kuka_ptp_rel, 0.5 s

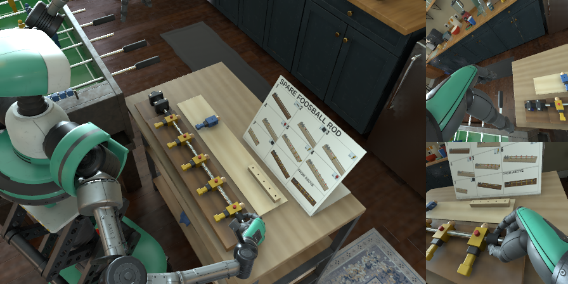R joints 120 131 -130 92 143 -49 -29, 300 -526 829, 31 72 -62, 92 -39 0, 12, tips 14 28 124, 15 63 125, 7 45 63, -11 43 56, -22 42 51. L joints 113 21 -54 86 66 -114 53, 509 64 1270, 0 0 -100, -100 0 0, 96, tips 15 12 123, 21 -106 124, 4 -106 125, -13 -107 122, -28 -104 102. Torso joints 233. Base. Camera -204 -790 1890, 51 39 -77, 60 -80 0

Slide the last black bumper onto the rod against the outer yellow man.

R: PTP_REL {A1 -0.57, A2 0.48, A3 -0.15, A4 2.11, A5 -0.47, A6 1.54, A7 0.62}
R: GRIP(0.0)
